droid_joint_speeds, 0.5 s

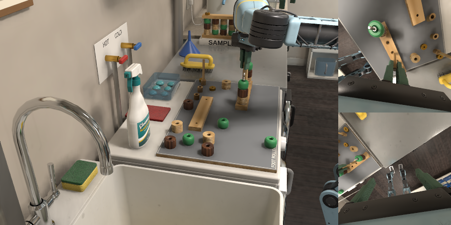R joints 133 20 -78 97 -69 106 -99, 428 -56 1173, 0 0 -100, 0 -100 0, 110. L joints 127 50 -102 112 97 -85 -46, 462 236 991, 1 0 -100, 96 -28 1, 9. Torso joints 437. Base. Camera -92 1441 1509, 53 -69 -48, -80 -59 -3

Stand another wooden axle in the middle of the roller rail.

[0.00, 0.00, 0.00, 0.00, 0.00, 0.00, 0.00, 0.00, -0.08, 0.02, -0.03, 0.05, -0.10, 0.07, 0.04, 0.96, 0.000, 0.000, 0.000, 0.000]
